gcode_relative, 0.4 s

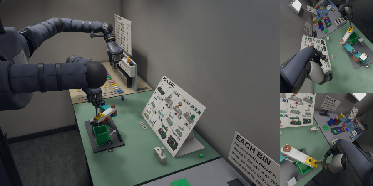R 387 39 255, 0 0 -100, 69 -72 0, 4, tips 15 33 124, 16 60 125, 7 45 63, -10 42 56, -22 42 51. L 497 340 342, 0 0 -100, -36 93 0, 23, tips 15 -21 124, 15 -74 126, 6 -43 74, -10 -41 66, -21 -39 59. Base. Camera 426 -872 788, 17 87 -47, 98 -18 1

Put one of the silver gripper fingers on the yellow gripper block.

T1 G91 G1 X0.8 Y0.8 Z-32.3 A-0.6 B-0.2 C0.0 S0.0
T2 G91 G1 X0.0 Y0.0 Z0.0 A0.0 B0.0 C0.0 S23.0
